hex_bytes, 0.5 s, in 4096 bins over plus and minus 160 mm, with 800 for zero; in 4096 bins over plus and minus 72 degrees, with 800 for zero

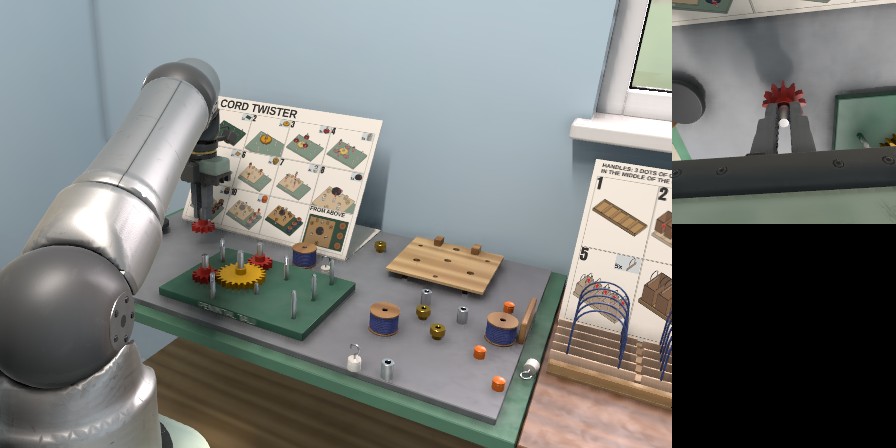R -253 452 1147, 0 100 0, 89 0 -45, 11. Base. Camera 539, 2 38 93, 100 -5 0

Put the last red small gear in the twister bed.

5DEB625A08037FB86BFFF800800800
